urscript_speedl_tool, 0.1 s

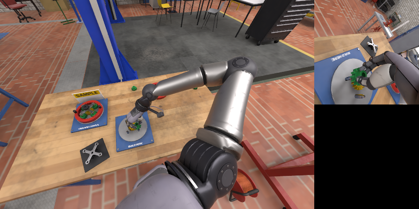R -104 494 230, 0 100 0, -86 0 -51, 12, tips 13 26 104, 20 49 105, 5 52 105, -8 36 48. Base. Head -35 54. Camera 592, 0 81 59, 100 0 0

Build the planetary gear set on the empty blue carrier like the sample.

speedl(in_tool([0.007, 0.000, 0.043, 0.00, 0.00, 0.04]), a=5)
rq_move(255)
set_thumb([0.000, 0.000, 0.000])
set_index([0.000, 0.000, 0.000])
set_middle([0.000, 0.000, 0.000])
set_ring([0.000, 0.000, 0.000])
set_base([0.000, 0.000, 0.00])
set_head([0.00, 0.00])
